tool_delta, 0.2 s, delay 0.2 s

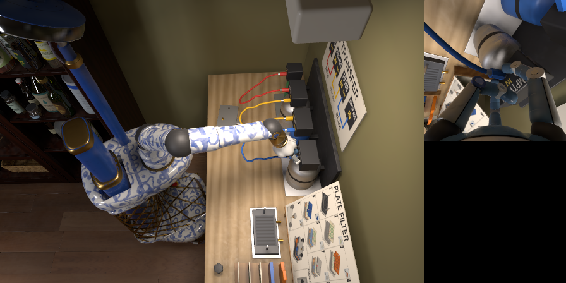R 241 1167 593, 42 91 2, 91 -42 3, 32, tips 0 28 102, 19 10 144, -19 10 143. Base. Camera 2154, -6 86 50, 100 7 0

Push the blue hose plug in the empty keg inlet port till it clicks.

R500497499500499500502t500500500i500501503m499502503 B500500500
